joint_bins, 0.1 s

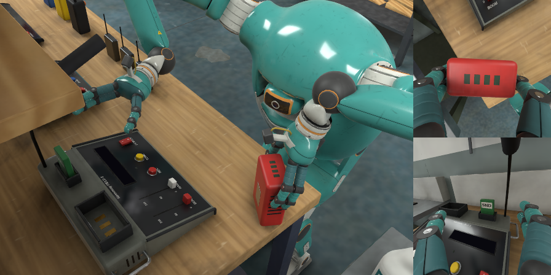R joints 144 79 -128 137 -16 -60 -142, 586 -129 162, 93 37 -4, 37 -93 -1, 126, tips 0 -75 145, 12 74 146, -12 74 146. L joints 144 99 -91 142 -73 74 -50, 380 204 104, 27 -17 -95, -54 -84 0, 98, tips 0 57 147, 12 -58 148, -12 -58 148. Torso joints 375. Camera 824 527 746, -45 -55 -70, -78 63 0

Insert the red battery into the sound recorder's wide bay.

128 132 130 129 128 135 126 255 128 128 128 128 128 128 128 128 128 128 128 128 128 128 128 128 203 128 137 127 128 122 126 128 122 126 128
